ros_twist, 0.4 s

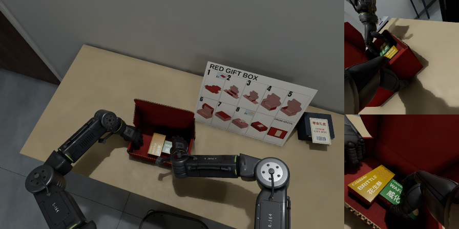R 478 96 36, 1 21 -98, 100 3 2, 50, tips 14 5 104, 18 68 105, 4 68 106, -11 66 102, -22 66 92. L 473 271 14, -1 0 -100, 10 99 0, 3, tips 13 -32 104, 20 -48 104, 3 -48 103, -10 -48 103, -23 -48 91. Base. Camera 220 43 1027, 38 8 -92, 21 -98 0

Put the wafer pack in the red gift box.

right_twist: {linear: {x: 0.000, y: 0.002, z: -0.003}, angular: {x: 0.00, y: 0.00, z: 0.00}}
right_gripper: {position: 0.048}
right_thumb: {thumb_x: 0.002, thumb_y: -0.037, thumb_z: 0.002}
right_index: {index_x: 0.000, index_y: 0.019, index_z: 0.002}
right_middle: {middle_x: -0.001, middle_y: 0.010, middle_z: 0.004}
right_ring: {ring_x: -0.001, ring_y: 0.004, ring_z: -0.001}
right_little: {little_x: 0.000, little_y: 0.000, little_z: 0.000}
left_twist: {linear: {x: 0.000, y: 0.000, z: 0.000}, angular: {x: 0.00, y: 0.00, z: 0.00}}
left_gripper: {position: 0.000}
left_thumb: {thumb_x: 0.000, thumb_y: 0.000, thumb_z: 0.000}
left_index: {index_x: 0.000, index_y: 0.000, index_z: 0.000}
left_middle: {middle_x: 0.000, middle_y: 0.000, middle_z: 0.000}
left_ring: {ring_x: 0.000, ring_y: 0.000, ring_z: 0.000}
left_little: {little_x: 0.000, little_y: 0.000, little_z: 0.000}
cmd_vel: {linear: {x: 0.000, y: 0.000}, angular: {z: 0.000}}
